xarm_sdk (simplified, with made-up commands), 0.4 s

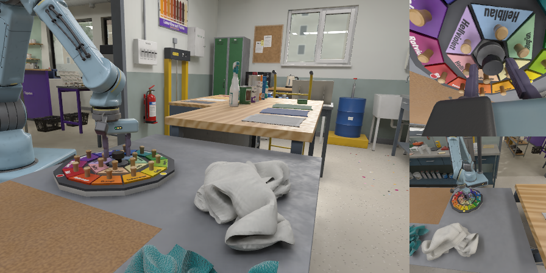R 467 -159 59, 0 0 -100, 89 45 0, 44. Base. Camera 734 -825 268, -2 97 -23, 100 3 3
arm.set_servo_cartesian([466.5, -159.4, 58.6, 179.9, 0.1, 116.9])
arm.set_gripper_position(519)
base.move(0.0, 0.0, 0.0)

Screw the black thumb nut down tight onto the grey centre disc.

arm.set_servo_cartesian([469.3, -162.4, 59.6, 179.9, 0.0, 128.1])
base.move(0.0, -0.1, 0.0)
